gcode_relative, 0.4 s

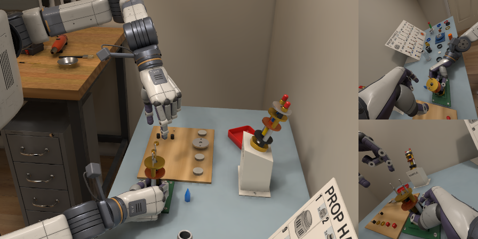R 539 -107 864, 5 93 -36, 99 -1 12, 7, tips 22 31 124, 17 63 125, 6 43 72, -10 40 64, -21 39 58. L 541 -60 1003, 1 -1 -100, -57 82 -2, 41, tips 15 -9 125, 15 -85 125, 6 -43 74, -10 -41 66, -21 -39 60. Base. Camera 677 -840 1475, -9 86 -50, 99 11 1

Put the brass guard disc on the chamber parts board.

T1 G91 G1 X0.0 Y0.0 Z0.0 A0.0 B0.0 C0.0 S8.3
T2 G91 G1 X-1.7 Y-32.4 Z-19.3 A0.1 B0.2 C-8.0 S40.7
